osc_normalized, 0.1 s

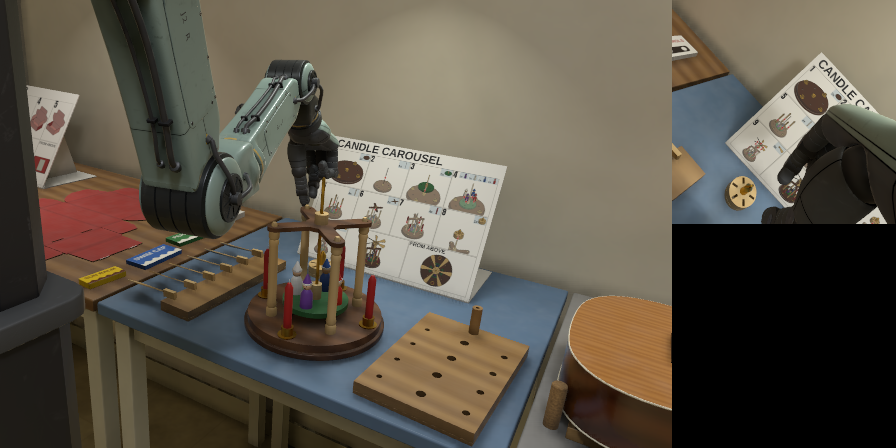R 652 138 204, 5 -6 -100, 98 20 4, 15, tips 19 32 149, 20 80 150, 8 52 89, -13 48 79. Base. Camera -276 -415 527, 83 44 -34, 49 -87 7

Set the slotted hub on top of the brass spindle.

[0.086, 0.008, -0.109, 0.028, 0.006, -0.145, 0.74, 0.000, 0.000, 0.000, 0.000, 0.000, 0.000, 0.000, 0.000, 0.000, 0.000, 0.000, 0.000, 0.000, 0.000, 0.000]
